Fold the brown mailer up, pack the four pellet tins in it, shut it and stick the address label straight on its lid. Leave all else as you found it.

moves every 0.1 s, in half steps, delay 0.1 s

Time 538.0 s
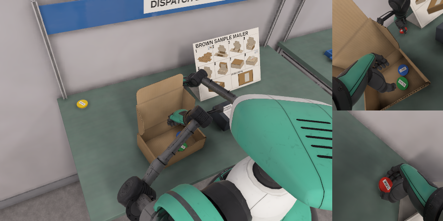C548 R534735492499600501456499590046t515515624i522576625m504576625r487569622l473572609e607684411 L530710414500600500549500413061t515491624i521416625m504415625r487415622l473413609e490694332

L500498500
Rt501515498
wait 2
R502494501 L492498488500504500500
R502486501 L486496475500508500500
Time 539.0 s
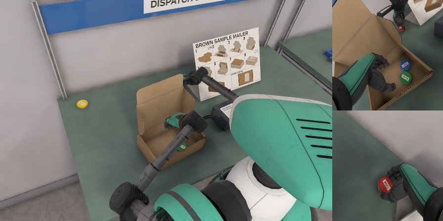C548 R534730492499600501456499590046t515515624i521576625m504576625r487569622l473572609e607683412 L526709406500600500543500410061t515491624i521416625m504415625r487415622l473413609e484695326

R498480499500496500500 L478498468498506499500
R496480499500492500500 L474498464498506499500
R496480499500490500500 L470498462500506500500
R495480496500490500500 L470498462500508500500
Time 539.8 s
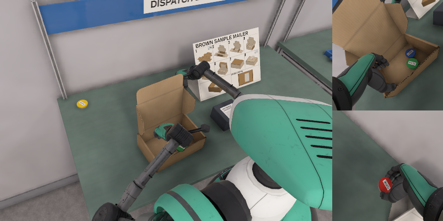C548 R532723491499600501445499583046t515515624i521576625m504576625r487569622l473572609e609681413 L515708392500600500534500406061t515491624i521416625m504415625r487415622l473413609e473695309

R497482492499478502500 L467498465500506500500
R495482491500478500500 L467498465500506500500e470484451
R495482491500476500500 L465498464500504500500
R495482491500476500500 L464498466500504500500
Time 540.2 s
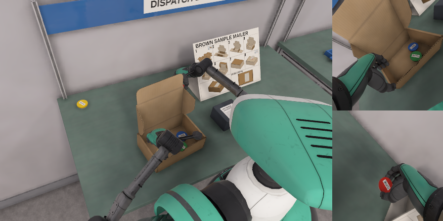C548 R531719490498600501432498573046t515515624i521576625m504576625r487569622l473572609e610679414 L508708384500600500531500405061t515491624i521416625m504415625r487415622l473413609e467692299

R504484484500476500500 L463498470500504500500
R512484475500474500500 L461498474498504499500
R516484470500472500500 L460498475
R516484470499472502500e532496502 L460498475500502500500
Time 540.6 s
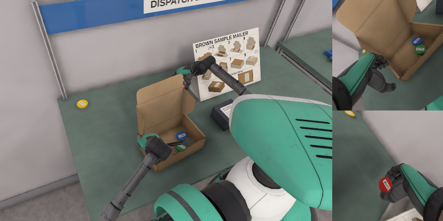C548 R533716485498600501419498559046t515515624i521576625m504576625r487569622l473572609e614679414 L500708379501600499528499404061t515491624i521416625m504415625r487415622l473413609e462688288

R516482470499474502500 L458498475499504502500
R520484467498474499500 L456498476
R528488457498480499500 L457498483500502500500
R537488450498490499500 L457500489t500501500i500499500m500499500r500499500l500499500
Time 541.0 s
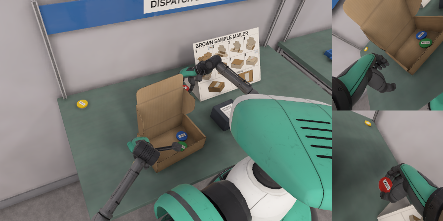C548 R537713478498600500410498544046t515515624i521576625m504576625r487569622l473572609e621679413 L491707374500600499526499403061t515491624i521416625m504415625r487415622l473413609e459682278

R544488444498494499500 L458500492500502500500
R543488442500494500500 L458500492l500499500
R544490440500494500500 L455500493i500499500
R544490440498494499500 L455500493t500501500m500499500r500499500l500499500
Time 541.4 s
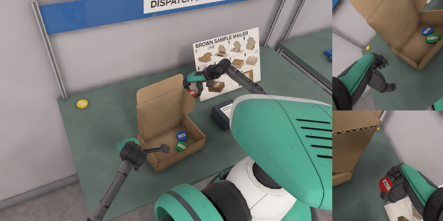C548 R546711466498600501408498540046t515515624i521576625m504576625r487569622l473572609e635680409 L482707373500600499525499403062t515492624i521415625m504414625r487414622l473412609e457676272

R545488442498494499500 L455500493500502500500
R541488445498496499500 L461498495
R528492464 L475498497
hold
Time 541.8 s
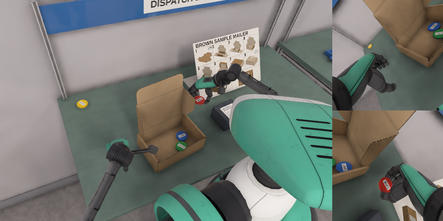C548 R553709455498600501407498537046t515515624i521576625m504576625r487569622l473572609e647677405 L474707372500600499524499403063t515492624i521414625m504414625r487413622l473411609e456672268

R500500500497500501500 L498500499
hold
hold
R519498469500502500500 L481500514t500501500i500499500m500499500r500499500
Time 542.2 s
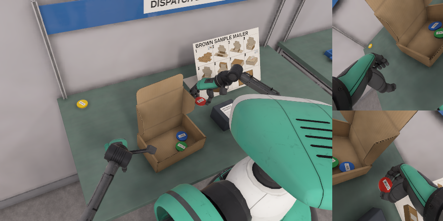C548 R553709455498600500407498537046t515515624i521576625m504576625r487569622l473572609e647677405 L474707372500600499524499403063t515492624i521414625m504414625r487413622l473411609e456672268

R536496437500504500500 L463500528t500502500i500498500r500498500l500499500
R545496419501506498500 L454500535
R542496422500508500500e574422471 L454500533t500502500i500498500m500498500l500498499
R536498432498506499500 L460500529
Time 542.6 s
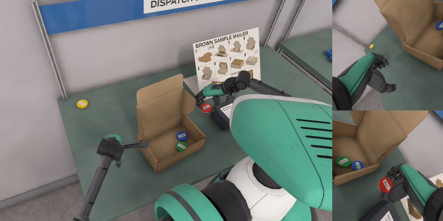C548 R561708441498600501409498541046t515515624i521576625m504576625r487569622l473572609e662666399 L466707378500600499524499403067t515494624i521412625m504413625r487412622l473411609e456675273

R529498445498504499500 L466500525
R525498450498504499500 L470500522t500501500i500499500r500499500
R504500448498506499500 L469502529
R480502447498508499500e497534497 L466502536t500501500i500499500m500499500r500498500l499496499
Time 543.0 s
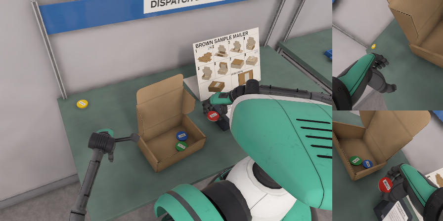C548 R565708430499600500410499544046t515515624i521576625m504576625r487569622l473572609e668645397 L459708384501600499524499403069t515495624i521411625m504411625r487411622l473413610e456677278

R465500452499512502500 L465502544
R463500453500514500500 L466502547t500502500i500499500m500498500l499495499
R464502451500514500500 L467504545i500499500
R461500452500512500500 L465502544i500499500r500499500
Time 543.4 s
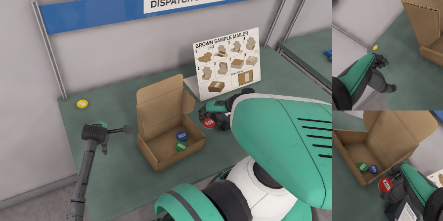C548 R558708420498600500415498552046t515515624i521576625m504576625r487569622l473572609e664665396 L452709393501600499524499403071t515496625i521410625m504410625r487410622l472409609e456679288

R454500458500512500500 L465502544i500499500
R442502466500514500500 L467504545i500499500
R436502472500516500500 L469506546
R432504475500516500500 L469504546t500501500i500499500m501499500r500499500l500498499
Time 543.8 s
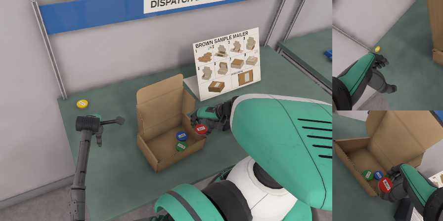C548 R547709413498600500421498561046t515515624i521576625m504576625r487569622l473572609e650683398 L445709403501600499524499403073t515497625i521409625m503409625r487409622l473409609e457679298

R432502475500516500500 L467504545
R434502476500516500500 L467502545
R435506485500516500500 L468504548
R436514498500516500500 L469504550
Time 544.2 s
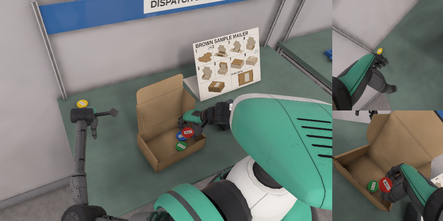C548 R533710408498600500428499570046t515515624i521576625m504576625r487569622l473572609e631694399 L438710412501600499524499403074t515498625i521409625m504409625r487408622l473410609e459678308

R436518509500516500500 L468506552l499496499
R437518511500516500500 L468506552
R453524509500514500500 L474506543
R469530507502508501500 L481504531
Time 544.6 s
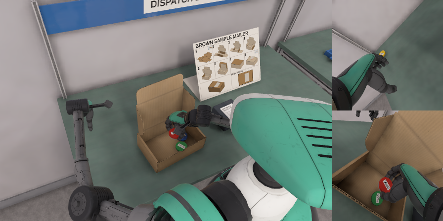C548 R521714411499600500437500577046t515515624i521576625m504576625r487569622l473572609e616697398 L432712423501600499524499403074t515498625i521409625m504409625r487408622l473408608e462674320

R481534505502506501500 L484502524
R485534505 L486502525
R490538503500504500500 L488504523
R496542500t501516498i500491499m500493498 L490504520
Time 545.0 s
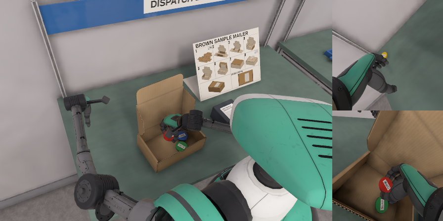C548 R517721412499600500439499579046t515515624i521576625m504576625r487569622l473572609e614699396 L429713428501600499524499403074t515498625i521409625m504409625r487408622l472408608e464671327

R498544499 L490502515
R501544498e514508497 L490502513
R501536498 L494502510
R502528501 L495502507
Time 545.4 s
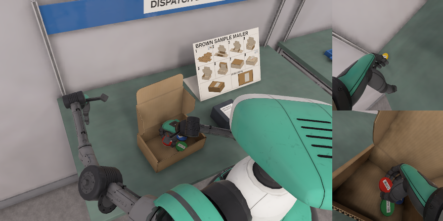C548 R517730411499600500440499580046t515515624i522576625m504576625r487569622l473572609e616701395 L428714431500600499524499403074t515498625i521409625m504409625r487408622l472408608e466669331

R500520500 L496500505
R501520498t501515498i499492499m500494498 L498502506
R501512498
hold
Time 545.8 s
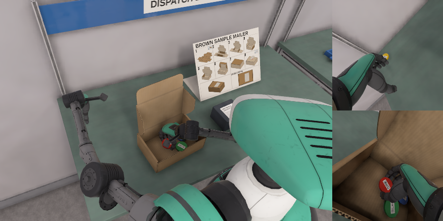C548 R517734411499600500439499580046t515515624i522576626m504576625r487569622l473572609e617701394 L427714432500600499524499403074t515498625i521409625m504409625r487408622l472408608e467668333

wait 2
Rt500509499i500495499m500496499
Rt500502500i500499500m500499500
Rt500499500i500501500m500501500r500501500l500501500
Rt500498500i500502500m500502500r500502500l500502500
R502498501t500498500i500502500m500502500r500503500l500503500
R502494501t500497500i500503500m500503500r500503500l500504500
R499480502t500494500i500506500m500506500r500510500l500508500
